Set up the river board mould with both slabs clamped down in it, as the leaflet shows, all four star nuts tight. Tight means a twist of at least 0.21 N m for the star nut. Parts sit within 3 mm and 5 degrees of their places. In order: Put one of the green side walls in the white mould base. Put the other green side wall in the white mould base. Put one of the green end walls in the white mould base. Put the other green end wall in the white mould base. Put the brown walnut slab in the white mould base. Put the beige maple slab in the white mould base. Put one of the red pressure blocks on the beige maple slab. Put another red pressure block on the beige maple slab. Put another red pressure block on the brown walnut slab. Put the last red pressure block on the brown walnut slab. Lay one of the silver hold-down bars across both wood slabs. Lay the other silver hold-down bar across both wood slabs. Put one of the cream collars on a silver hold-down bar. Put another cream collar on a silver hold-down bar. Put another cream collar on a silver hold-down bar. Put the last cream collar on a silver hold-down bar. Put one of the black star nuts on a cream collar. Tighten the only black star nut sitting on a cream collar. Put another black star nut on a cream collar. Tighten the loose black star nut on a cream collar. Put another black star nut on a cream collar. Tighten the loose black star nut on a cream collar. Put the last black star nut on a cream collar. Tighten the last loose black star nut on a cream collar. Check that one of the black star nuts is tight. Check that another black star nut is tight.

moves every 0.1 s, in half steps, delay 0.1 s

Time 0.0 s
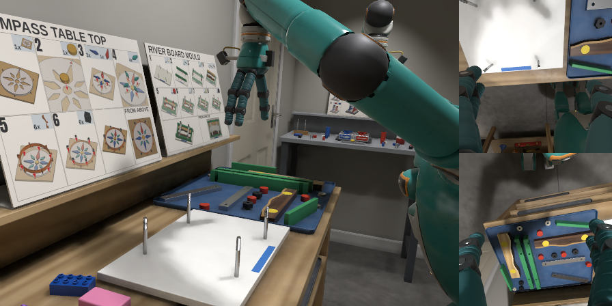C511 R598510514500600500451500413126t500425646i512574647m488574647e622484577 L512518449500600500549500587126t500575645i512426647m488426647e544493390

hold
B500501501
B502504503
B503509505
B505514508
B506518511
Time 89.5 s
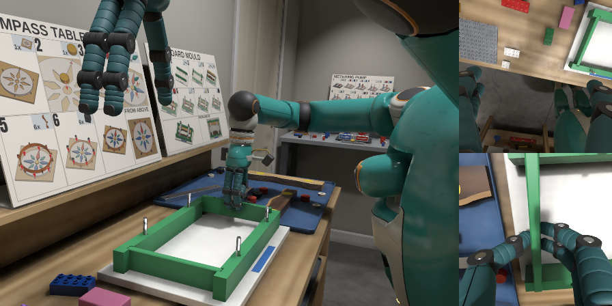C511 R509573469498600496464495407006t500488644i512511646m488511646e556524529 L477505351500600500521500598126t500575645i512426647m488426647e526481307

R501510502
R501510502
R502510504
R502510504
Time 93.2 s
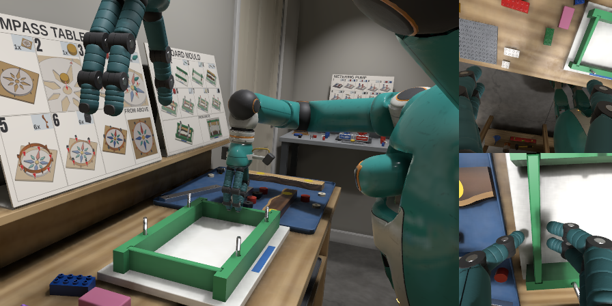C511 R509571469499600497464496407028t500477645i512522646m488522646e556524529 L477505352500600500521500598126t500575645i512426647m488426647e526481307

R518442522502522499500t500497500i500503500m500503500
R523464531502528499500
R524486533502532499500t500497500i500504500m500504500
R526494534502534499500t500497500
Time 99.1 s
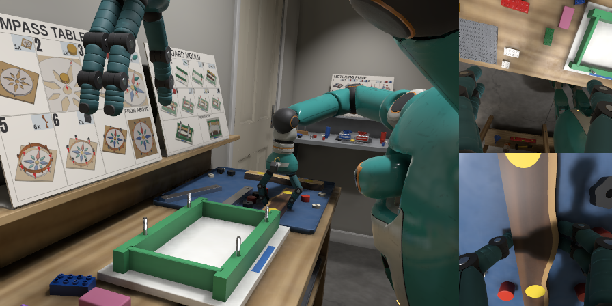C511 R541583509500600500407500537049t500468645i512533646m488534646e601509550 L477505352500600500521500598126t500575645i512426647m488426647e526481307

R500450500
R495432494
R488426481
R475440459
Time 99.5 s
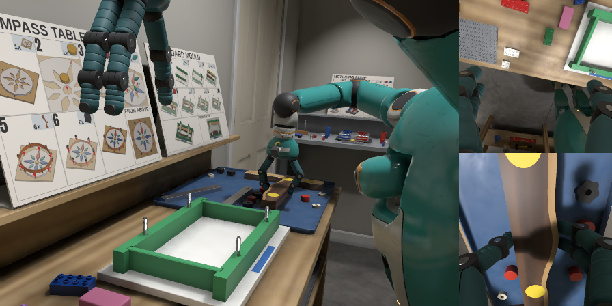C511 R540571508499600500407499537049t500468645i512533646m488534646e602505550 L477505352500600500521500598126t500575645i512426647m488426647e526481307

R463460440
R456474432e412532482
R454480432
R452482428
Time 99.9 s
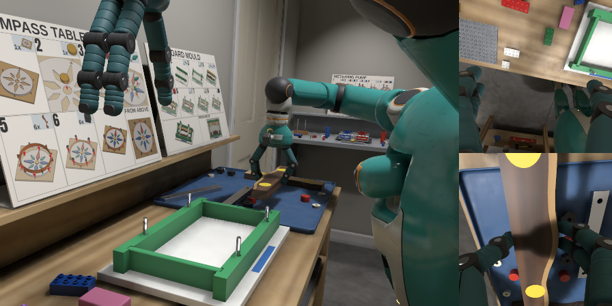C511 R532563495500600500407500537049t500468645i512533646m488534646e588509548 L477505352500600500521500598126t500575645i512426647m488426647e526481307

R454484427
R456484428
R460484426
R458488423
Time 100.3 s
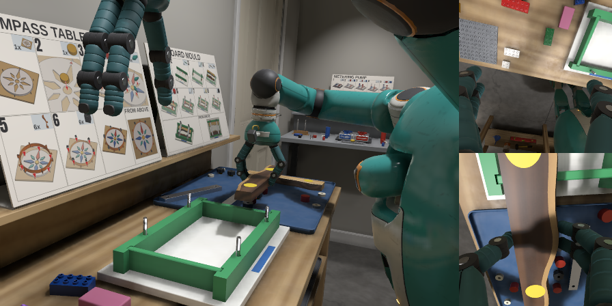C511 R521559479500600500407500537049t500468645i512533646m488534646e568514539 L476505352500600500521500598126t500575645i512426647m488426647e526481307

R460492422e431488443
R463496420e437474442
R466496421
R467500422
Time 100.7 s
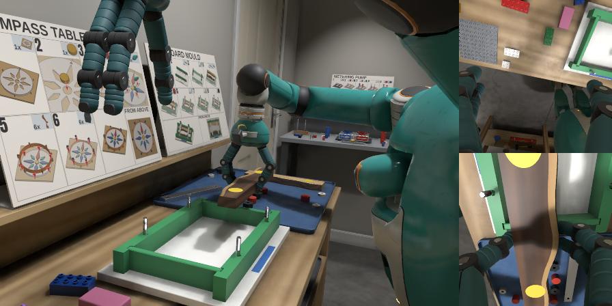C511 R513558462500600501407500537048t500468645i512533646m488534646e552512527 L477505352500600500521500598126t500575645i512426647m488426647e526481307

R464500422
R465500423
R465502423
R466508425
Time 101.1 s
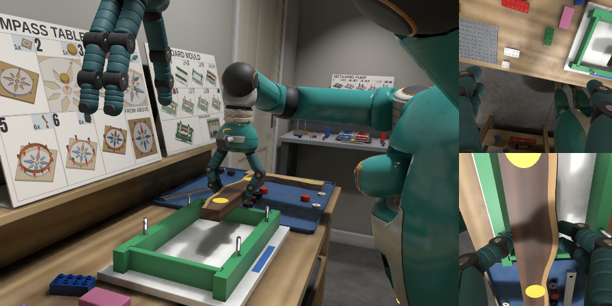C511 R505558444500600500407500537048t500468645i512533646m488534646e540513511 L477505352500600500521500598126t500575645i512426647m488426647e526481307

R472518431
R484532456
R494540485
R499534498
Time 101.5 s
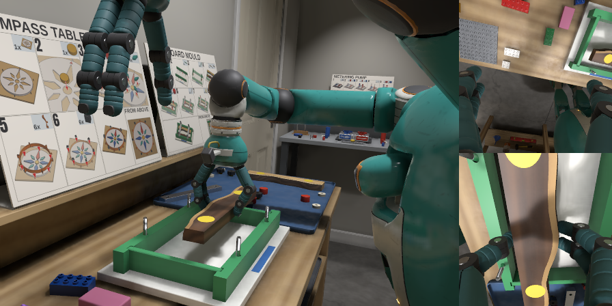C511 R500564432500600500407500537048t500468645i512533646m488534646e534515498 L476505351500600500521500598126t500575645i512426647m488426647e526481307

R500522500
hold
hold
hold
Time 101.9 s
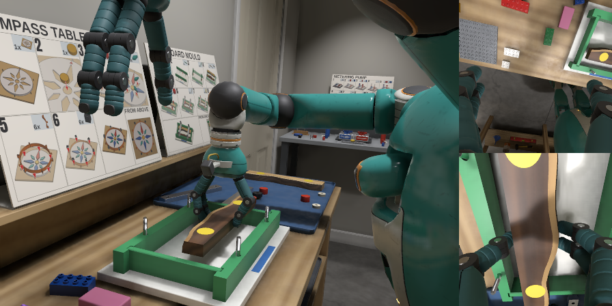C511 R500568432500600500407500537048t500468645i512533646m488534646e534518498 L477505352500600500521500598126t500575645i512426647m488426647e526481307

hold
R500502500e500494500
R499504498
R499504498
R499506498
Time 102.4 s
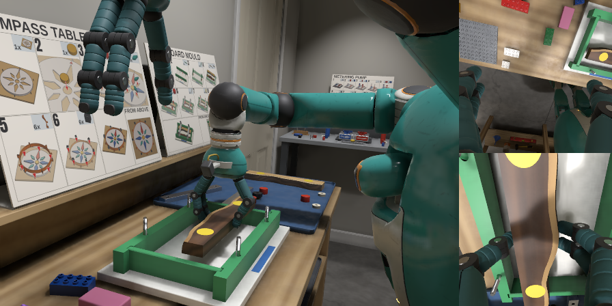C511 R500568432500600500407500537048t500468645i512533646m488534646e534517498 L477505352500600500521500598126t500575645i512426647m488426647e526481307

R499506498501500502500
R499504498
R501502497
hold
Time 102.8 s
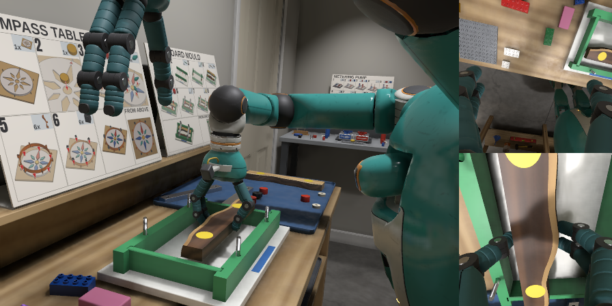C511 R500570432499600501407499537048t500468645i512533646m488534646e534518498 L477505352500600500521500598126t500575645i512426647m488426647e526481307

hold
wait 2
R500500500
R500504500
R500504500
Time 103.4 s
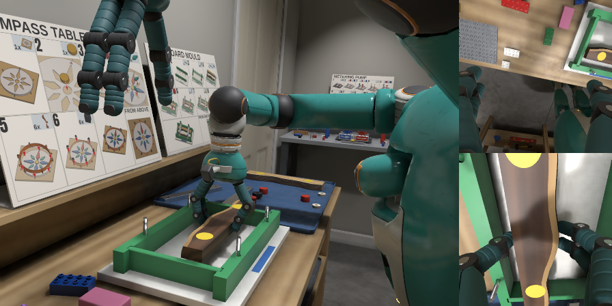C511 R500570431499600501407499537048t500468645i512533646m488534646e534518498 L477505352500600500521500598126t500575645i512426647m488426647e526481307

R499504498
R499504498
R500506500
R500506500
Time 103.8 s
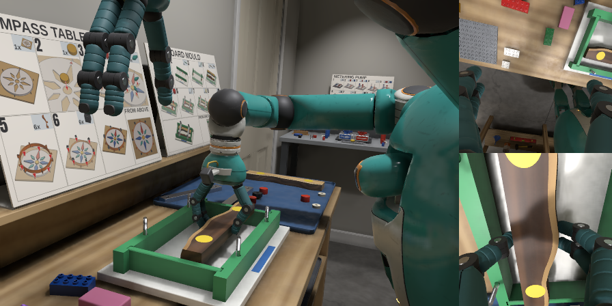C511 R499571431499600501407499537048t500468645i512533646m488534646e534519497 L477505352500600500521500598126t500575645i512426647m488426647e526481307

R500508500
R500508500
R501508502
R501506502
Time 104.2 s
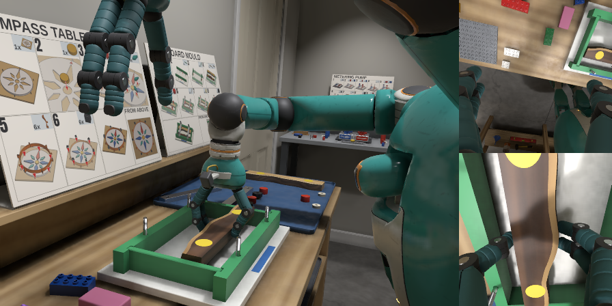C511 R499573431499600500407499537048t500468645i512533646m488534646e534520497 L477505352500600500521500598126t500575645i512426647m488426647e526481307

R500508500
R500508500
R500508500
R500508500
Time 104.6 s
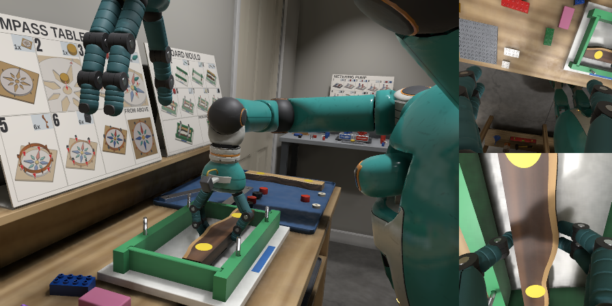C511 R500575431499600501407499537048t500468645i512533646m488534646e534521497 L477505352500600500521500598126t500575645i512426647m488426647e526481307

R500508500
R500508500
R500508500
R501508502
